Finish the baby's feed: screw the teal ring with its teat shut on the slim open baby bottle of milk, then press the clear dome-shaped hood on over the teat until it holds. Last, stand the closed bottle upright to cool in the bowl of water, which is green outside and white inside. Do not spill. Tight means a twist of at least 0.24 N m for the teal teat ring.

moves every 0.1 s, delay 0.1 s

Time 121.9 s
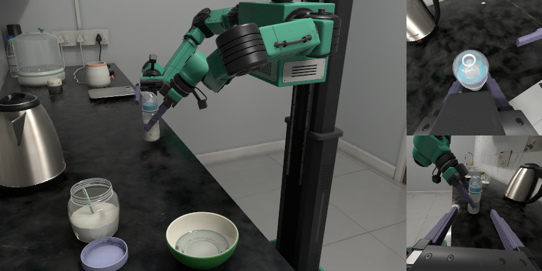C522 R455584529510523403401500490080e502530619 L455594502436576504505500600048e518528433

L505484487500499500500e508488490
L506485484500498500500
L507486481500497500500
L507487479500496500500
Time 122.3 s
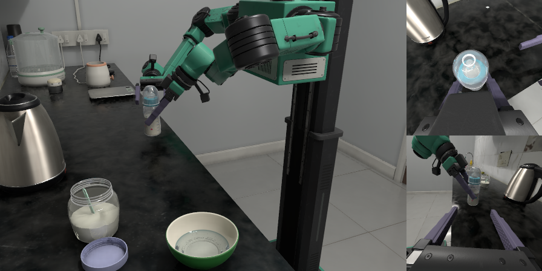C522 R455584529510523403401500490080e501529619 L457588496436577503504500600048e522524428

L508487477500494500500
L509489475500493500500
L510490474499493500500e516493488
Re499501500 L509491472499492500500
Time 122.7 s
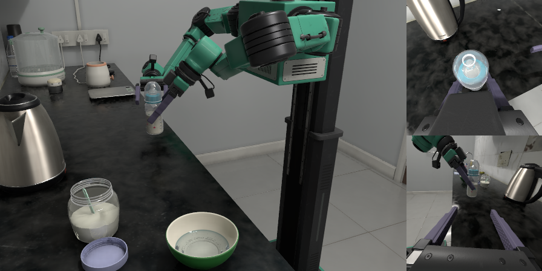C522 R455584529510523403401500490080e501529619 L461583486436577497495499600048e528522422

L509492469500491500500
L509492467500491500500
L509493467500491500500
L507493474500492500500
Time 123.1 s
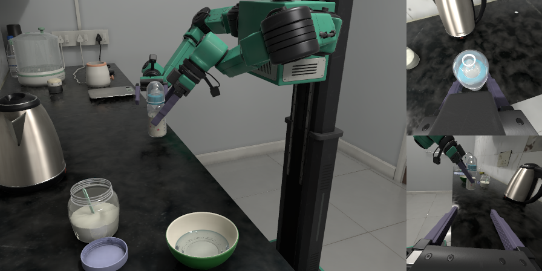C522 R455584529510523403401500490080e501530619 L464580473437577489483500598048e537519417

L506496483499494500500
L505497488499496500500
L504497491500497501500e508513496
R501499500e499500499 L504497492501497501500e511538496
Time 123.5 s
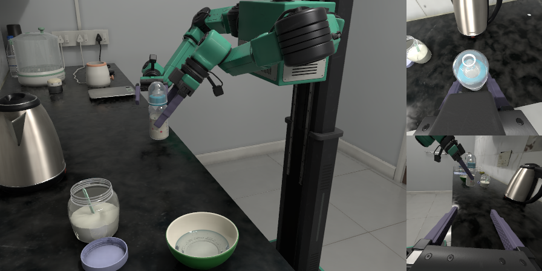C522 R455584529510523403401500490080e501530619 L466578465438577484475500597048e543519414

L505498487500496500500e515555499
L506498481499495500500e518559503
L506497480499494501500e517551508
L506497482499494501500e515544511
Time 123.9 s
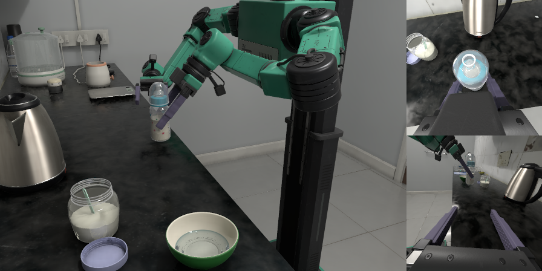C522 R455584529510523403401500490080e501529619 L468578459439577481469500595048e549539413

L507496481500493501500e514539514
L509496474500491501500e518541518
L513496465499489500500e521538520
L514497459499487500500e521523513
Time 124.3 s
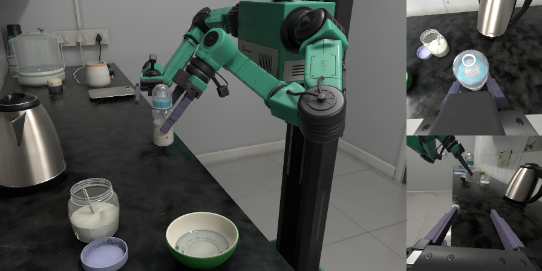C522 R455584529510523403401500490080e501530619 L471576449441577474459499591048e557557419

L513497459499487501500
L512497460499488501500
L512498461500488500500
L512498461500488500500
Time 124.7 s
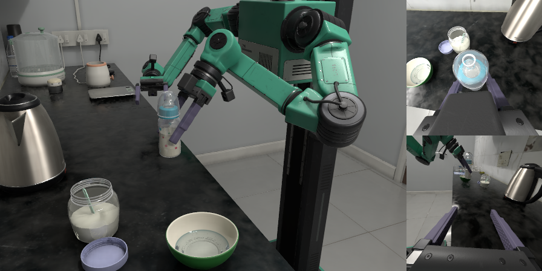C522 R455584529510523403401500490080e501529619 L477576431447576463443500582048e566561421

L513499461500489500500
L514500462500490500500
L514500463499490501500
L514501463499490500500
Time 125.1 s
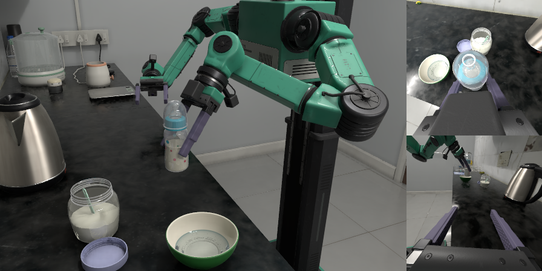C522 R455584529510523403401500490080e501529619 L482576414454577456431500572048e574556418

L514502464500491500500
L513502465500492500500
L512501466499492500500
L511501467499493500500
